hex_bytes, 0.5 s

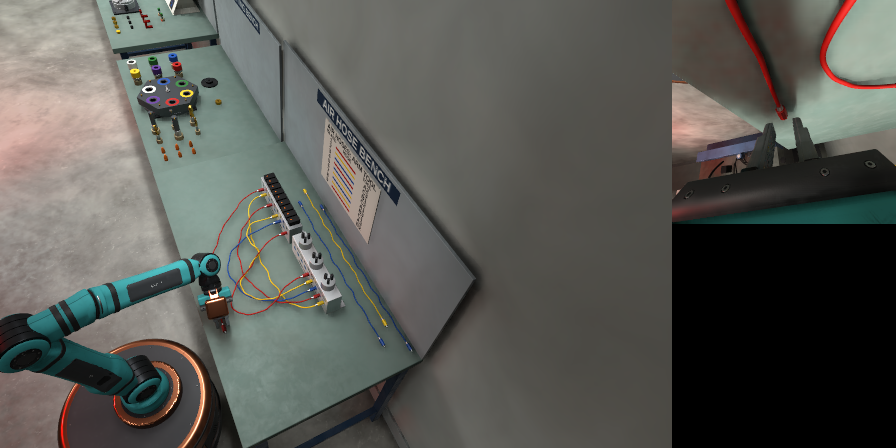R -287 1413 669, 28 74 -61, 91 0 41, 25. Base. Camera 1450, 7 77 63, 100 -9 0

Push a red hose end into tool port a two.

86B803866800800800C56800800800
